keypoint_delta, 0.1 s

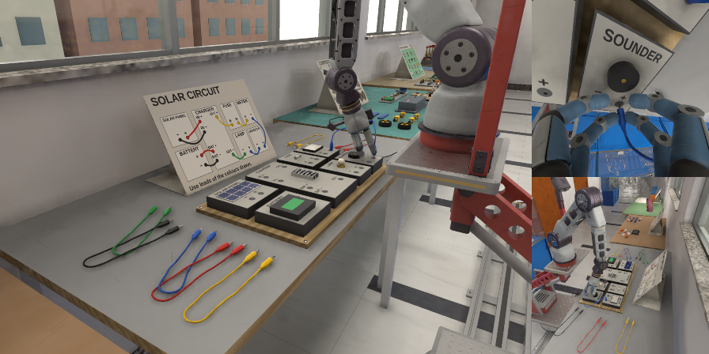R 323 385 1175, 42 91 8, 13 -15 98, 22, tips 18 -20 130, 18 18 128, -18 13 146, -18 -10 144. Base. Camera 451, 0 37 93, 100 1 0

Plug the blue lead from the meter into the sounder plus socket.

R500503500499500496500499505t500499500i500499500m499491497r500507497
